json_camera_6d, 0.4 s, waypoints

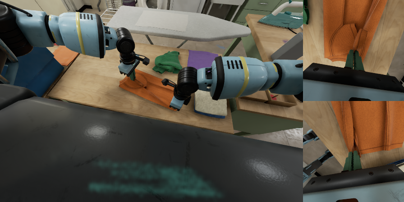R 124 26 533, 0 46 89, 45 -79 41, 3. L -105 -133 572, 0 45 89, -45 79 -41, 4. Base. Head 11 63. Camera 1321, 0 -46 -89
{"right": {"position": [0.124, 0.026, 0.533], "rotation": [-0.891, -0.405, 0.205, 0.454, -0.792, 0.409], "gripper": 0.003}, "left": {"position": [-0.105, -0.133, 0.572], "rotation": [0.892, 0.404, -0.202, -0.452, 0.794, -0.407], "gripper": 0.004}, "base": [0.000, 0.000, 0.000], "head": [0.201, 1.098]}

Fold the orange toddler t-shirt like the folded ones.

{"right": {"position": [0.127, 0.024, 0.542], "rotation": [-0.891, -0.405, 0.205, 0.454, -0.792, 0.409], "gripper": 0.004}, "left": {"position": [-0.092, -0.142, 0.610], "rotation": [0.892, 0.405, -0.201, -0.452, 0.795, -0.404], "gripper": 0.004}, "base": [0.000, 0.000, 0.000], "head": [0.203, 1.098]}
